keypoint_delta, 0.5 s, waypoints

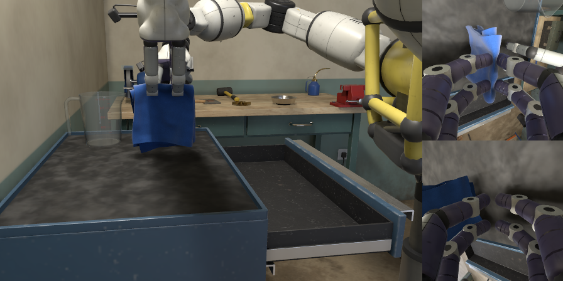R -124 208 1071, -6 81 -59, 13 59 80, 8, tips 29 -16 234, 29 17 234, -29 17 234, -29 -17 234. L -114 98 946, -7 89 46, -14 -46 88, 3, tips 29 17 234, 29 -12 231, -29 -14 232, -29 15 233. Camera 1242, 0 24 97, 100 0 0

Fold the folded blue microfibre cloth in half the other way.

R490494474517503503515497496t500500500i500500500m500500500r500500500 L490525454501502496500498504t501474487i500533483m500537481r500462480
